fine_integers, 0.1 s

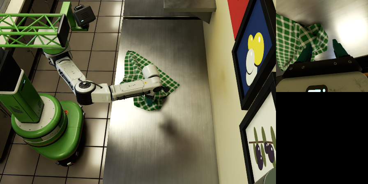R 841 -153 1020, 1 0 -100, -18 -98 0, 69. Camera 871 -966 2339, -7 54 -84, 100 6 -5
84107,-15319,101995,-31252,2890,-106,6940

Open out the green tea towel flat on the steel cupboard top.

84818,-15119,100655,-30911,5468,-107,3040
